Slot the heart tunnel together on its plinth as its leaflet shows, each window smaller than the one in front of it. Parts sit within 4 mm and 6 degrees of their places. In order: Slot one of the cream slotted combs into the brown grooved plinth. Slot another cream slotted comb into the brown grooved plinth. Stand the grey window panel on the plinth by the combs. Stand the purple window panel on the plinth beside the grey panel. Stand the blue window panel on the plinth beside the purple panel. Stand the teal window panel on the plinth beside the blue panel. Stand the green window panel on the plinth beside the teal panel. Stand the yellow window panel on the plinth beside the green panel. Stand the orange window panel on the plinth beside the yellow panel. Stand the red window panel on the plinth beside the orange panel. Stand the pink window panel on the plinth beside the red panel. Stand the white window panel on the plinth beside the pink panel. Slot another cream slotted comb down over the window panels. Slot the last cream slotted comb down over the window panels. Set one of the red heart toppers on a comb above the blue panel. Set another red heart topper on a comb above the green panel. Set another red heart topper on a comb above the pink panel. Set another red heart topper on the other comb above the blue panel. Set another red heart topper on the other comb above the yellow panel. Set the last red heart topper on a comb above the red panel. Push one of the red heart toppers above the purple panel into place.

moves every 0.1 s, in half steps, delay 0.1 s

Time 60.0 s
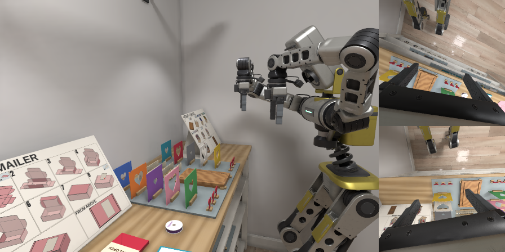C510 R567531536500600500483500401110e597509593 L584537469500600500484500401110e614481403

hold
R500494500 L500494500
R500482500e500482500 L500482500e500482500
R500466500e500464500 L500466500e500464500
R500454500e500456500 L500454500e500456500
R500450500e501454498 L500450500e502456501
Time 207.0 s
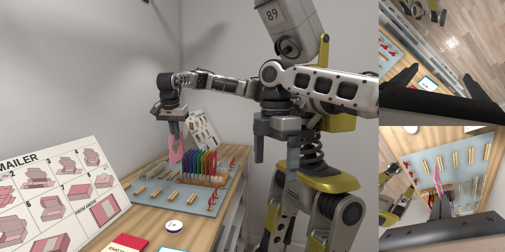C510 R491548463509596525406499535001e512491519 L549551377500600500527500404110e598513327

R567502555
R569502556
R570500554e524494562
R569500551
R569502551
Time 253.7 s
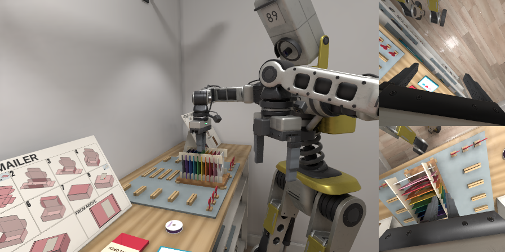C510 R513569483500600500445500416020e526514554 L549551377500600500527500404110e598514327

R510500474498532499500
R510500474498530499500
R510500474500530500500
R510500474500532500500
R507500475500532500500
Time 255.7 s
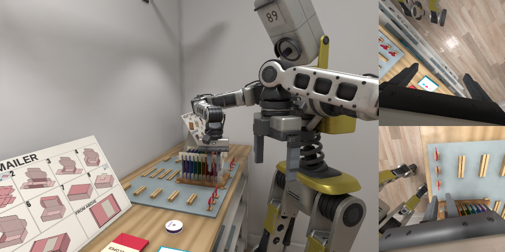C510 R523583459500600500402500520020e514525531 L549551377500600500527500404110e598514327

R510562487500526500500
R504562491499516502500
R502556496
R500544500
R500532500
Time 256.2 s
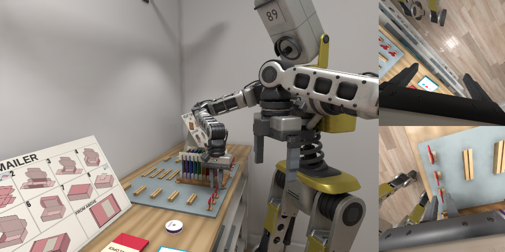C510 R525600457499600500406499535020e516534527 L549551377500600500527500404110e598513327

R500520500
R500510500
R500504500
hold
hold
R500500500500500500480
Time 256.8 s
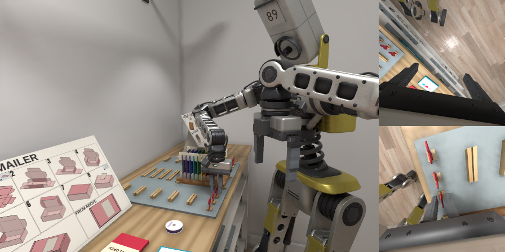C510 R525603457499600500406499535020e516535527 L549551377500600500527500404110e598513327

hold
hold
hold
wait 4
R500496500
R500490500
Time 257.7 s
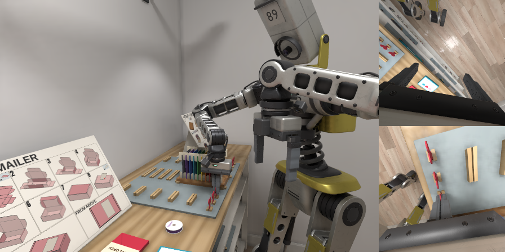C510 R525603457499600500406499535001e516535527 L549551377500600500527500404110e598513327

R500480500
R500472500
R499458502
R495446506
R484442517
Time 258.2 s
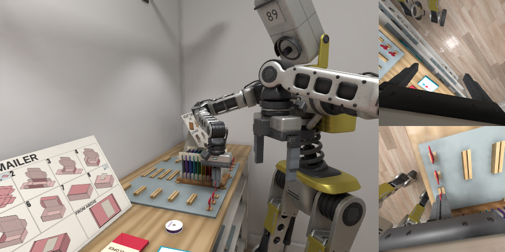C510 R524593458499600500406499535001e515531529 L549551377500600500527500404110e598513327

R472444527
R465444532
R465444532
R464446534
R462444535
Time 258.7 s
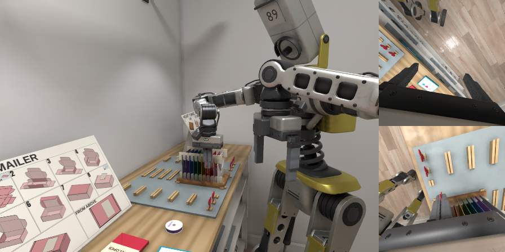C510 R516577466499600500406499535001e517521538 L549551377500600500527500404110e598513327

R462442535
R463444533
R461454542
R462466553
R463482562
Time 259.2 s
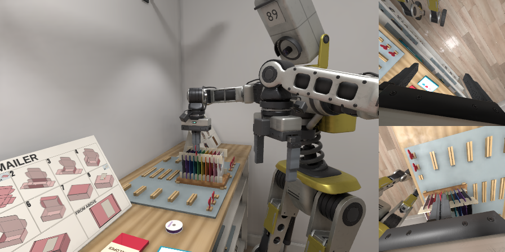C510 R505564477499600500406499535001e521515548 L549551377500600500527500404110e598513326

R466496564
R474504556
R481506546500500500500
R488512532
R495516520
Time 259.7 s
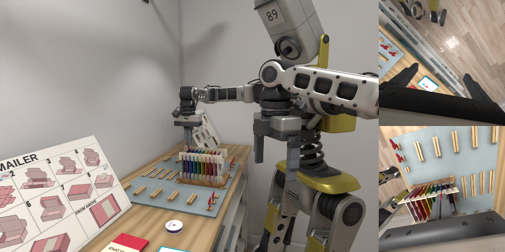C510 R498564491499600499406500535001e528514557 L549551377500600500527500404110e598513326

R499516511
R500512504
R501506503
hold
hold
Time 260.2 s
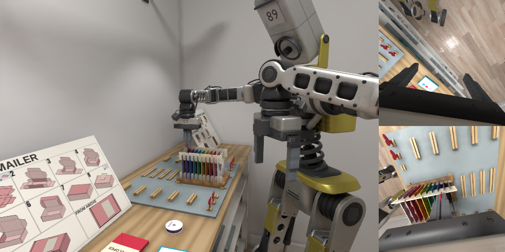C510 R498567493499600500406499535001e530515558 L549551377500600500527500404110e598513327

hold
R501502498
hold
R501504498498500499500
R501508498
R502508501
R501508503
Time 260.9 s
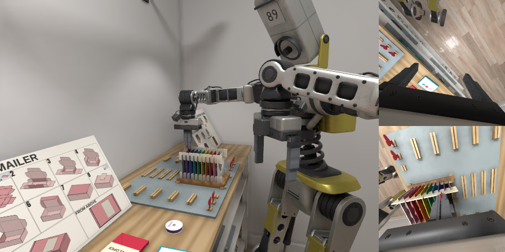C510 R498568493500600499406500535001e530515558 L549551377500600500527500404110e598513327

R499510502
R500510500
R501508498
R501506498
R500506500
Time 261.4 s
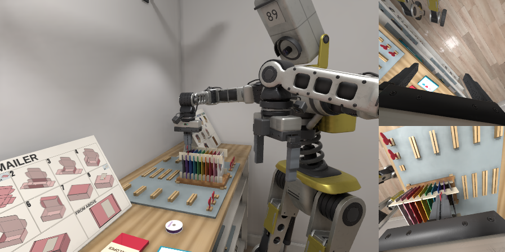C510 R499571493500600499406500535001e530516558 L549551377500600500527500404110e598513327

R498506499
R498506499
hold
hold
R501502498500500500517
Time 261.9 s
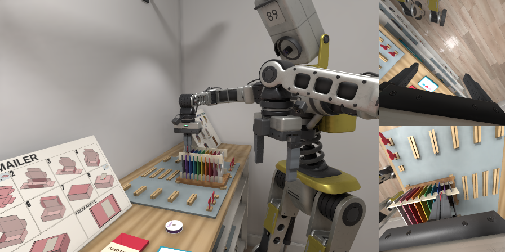C510 R498572493500600499406500535001e530517558 L549551377500600500527500404110e598513327

hold
R500500500
R502498501
hold
hold
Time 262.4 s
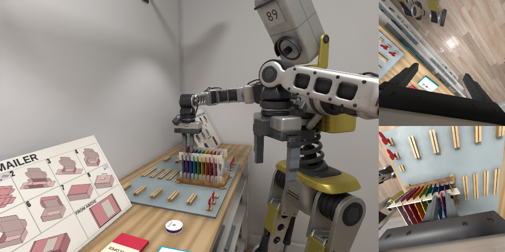C510 R499572493500600499406500535018e530517558 L549551377500600500527500404110e598513327

R498496499
R498490499
R500478500
R500466500
R506466487
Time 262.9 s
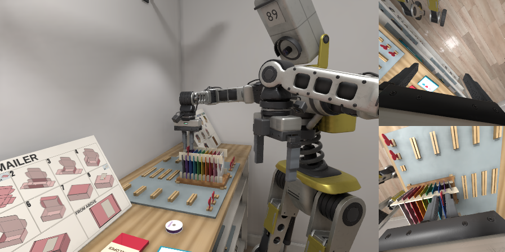C510 R498567493499600499406500535018e530515558 L549551377500600500527500404110e598513327

R512474464
R520486443
R524494428
R527504422503500499500
R530516426
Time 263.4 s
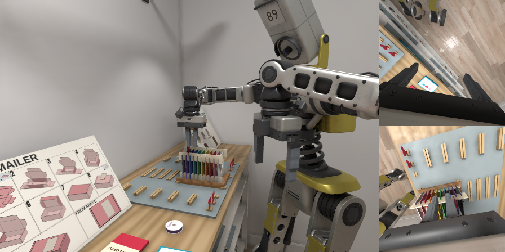C510 R504563477500600500406500535018e520516547 L549551377500600500527500404110e598513326

R531530433e470498446
R533544438 Le500502500
R533552443
R532556444
R530554444e485524447
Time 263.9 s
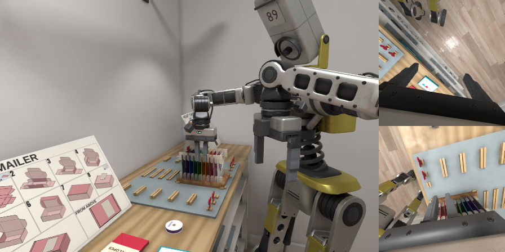C510 R513576460500600500406500535018e514521531 L549551377500600500527500404110e598513327

R531556446
R530558450
R529564456
R522564471
R513560486
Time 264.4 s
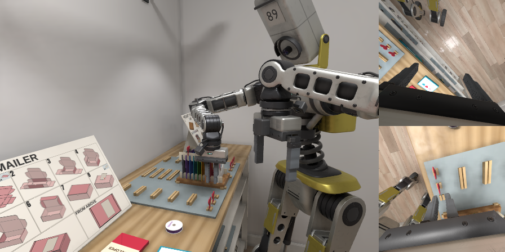C510 R521593447500600501406500535018e512530518 L549551377500600500527500404110e598513327

R503550497
R498538499
R499526497
R499516497
R498508499
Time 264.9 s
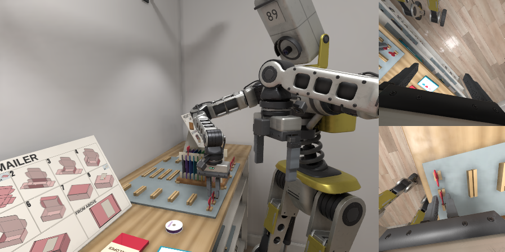C510 R521602446500600500406500535018e514535517 L549551377500600500527500404110e598513327

R500504500
hold
hold
hold
R500500500500500500482
hold
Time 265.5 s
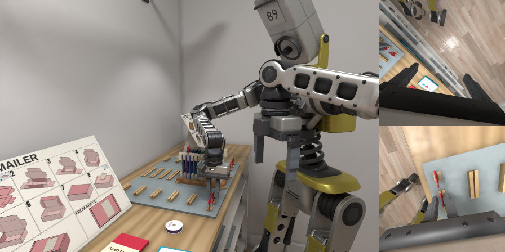C510 R521603446500600500406500535017e514535517 L549551377500600500527500404110e598513327

hold
hold
hold
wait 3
R500496500
R499490502
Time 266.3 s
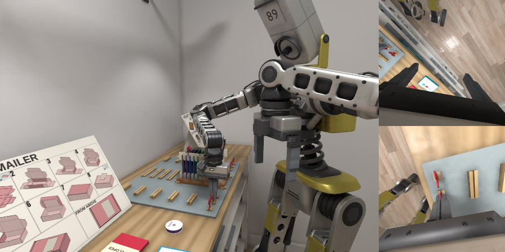C510 R521602446500600500406500535001e514535517 L549551377500600500527500404110e598513327

R499480502
R499472502
R498460504
R497448507
R493442519
